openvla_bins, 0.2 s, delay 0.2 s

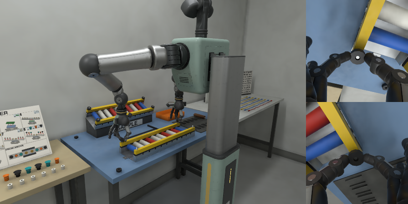R 186 130 1553, -1 97 23, -35 -22 91, 21, tips 0 -21 144, 23 78 145, 0 17 146, -23 77 145. L -178 209 1218, 0 97 24, 85 13 -52, 20, tips 0 21 144, 23 -78 145, 0 -17 147, -23 -77 145. Base. Camera 579, 0 -97 -23

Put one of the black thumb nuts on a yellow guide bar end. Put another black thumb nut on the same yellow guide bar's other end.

128 128 128 128 149 133 11 128 128 128 128 128 128 128 128 128 128 128 128 128 128 128 128 149 133 10 128 128 128 128 128 128 128 128 128 128 128 128 128 128 128
